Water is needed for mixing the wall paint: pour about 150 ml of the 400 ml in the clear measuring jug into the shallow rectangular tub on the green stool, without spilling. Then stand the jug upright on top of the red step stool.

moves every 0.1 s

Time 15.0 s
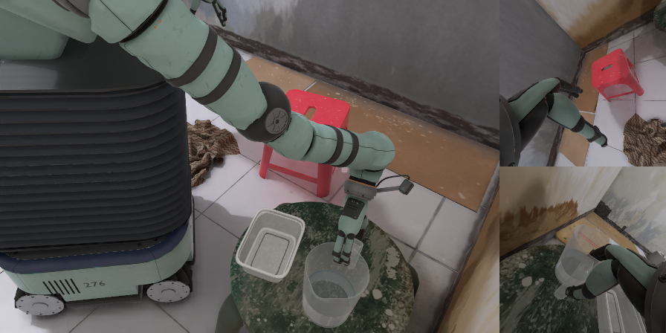C544 R553668359513598482438494422045t513513605i518569606m504571605e505585366 L469624524496600502401497489081t513510603i518411604m503411605e383541525

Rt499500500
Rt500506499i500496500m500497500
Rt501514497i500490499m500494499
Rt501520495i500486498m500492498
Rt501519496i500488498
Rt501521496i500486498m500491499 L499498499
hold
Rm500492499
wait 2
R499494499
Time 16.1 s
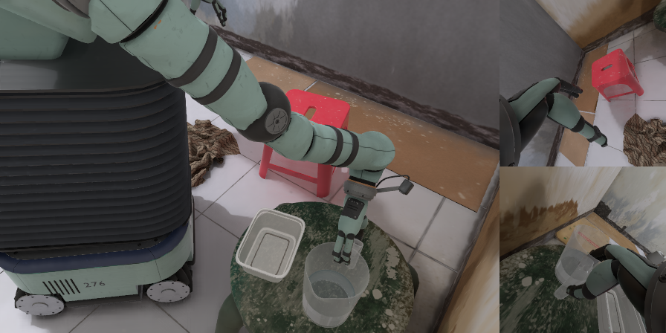C544 R553668359513598482438494422042t513514605i518567605m504570605e505585366 L469624523496600502401497489081t513510603i518411604m503411605e382541525

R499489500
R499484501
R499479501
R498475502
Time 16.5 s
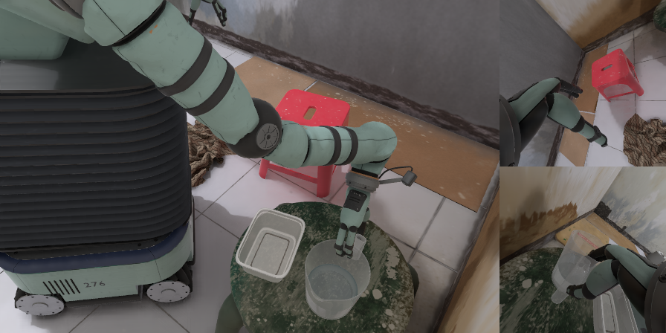C544 R553661359514598483438495421042t513514605i518568605m504570606e501589361 L469624523496600502401497489081t513510603i518411604m503411605e382541525

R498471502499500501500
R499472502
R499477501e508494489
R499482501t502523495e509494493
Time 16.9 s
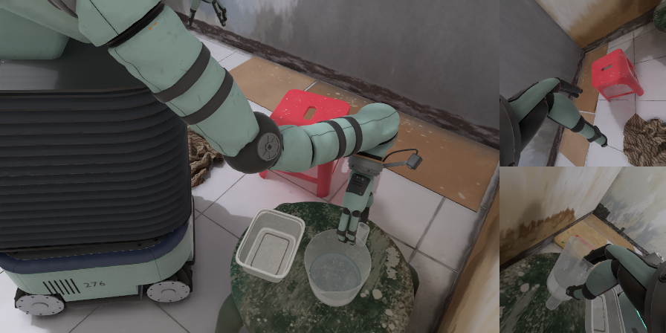C544 R553652360514598483439495421043t513512605i518567605m504569605e501589353 L469624523496600502401497489081t513510603i518411604m503411605e382541525

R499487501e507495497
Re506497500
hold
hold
